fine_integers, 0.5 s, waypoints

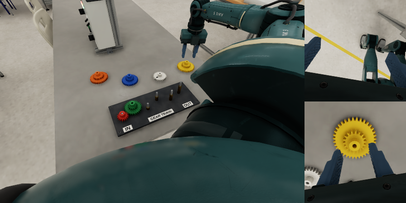R 362 -643 76, 0 1 -100, -74 -68 -1, 45. L 376 347 339, 0 0 -100, 0 -100 0, 110. Base. Head -48 52. Camera 80 -56 475, 42 -46 -78, -74 -68 0
36240,-64269,7551,-28720,12584,19,4480,37620,34729,33862,31416,20,13,11000,0,0,0,-8293,9002

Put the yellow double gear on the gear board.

36137,-64287,6666,-28740,12626,-29,4480,37623,34737,33862,31413,16,12,11000,-9,-18,-1,-8290,9003
